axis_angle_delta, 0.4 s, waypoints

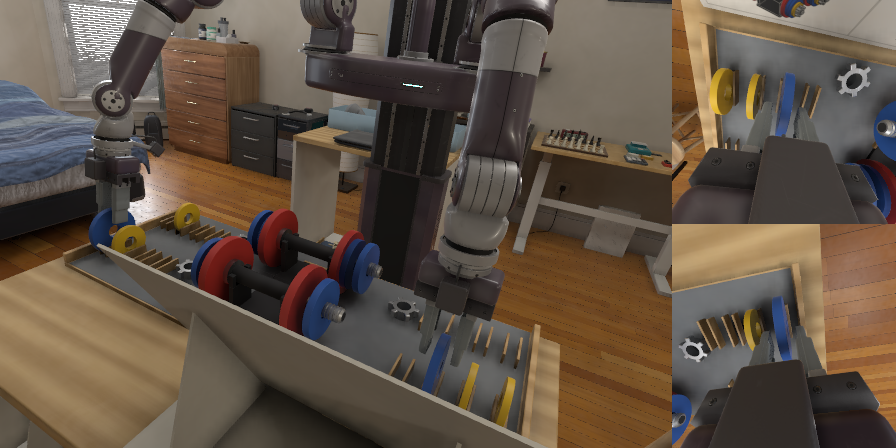R 528 -387 91, 15 0 -99, 0 -100 0, 32. L 532 288 93, 9 0 -100, 0 -100 0, 32. Base. Camera 979 330 455, -81 -39 -43, -47 88 9

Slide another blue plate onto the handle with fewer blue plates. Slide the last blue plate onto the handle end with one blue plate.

right position: 0.1 0.0 0.0; rotation: -0.43 -0.90 0.00 0.3
left position: 0.0 0.0 0.0
base: 0.0 0.0 0.0
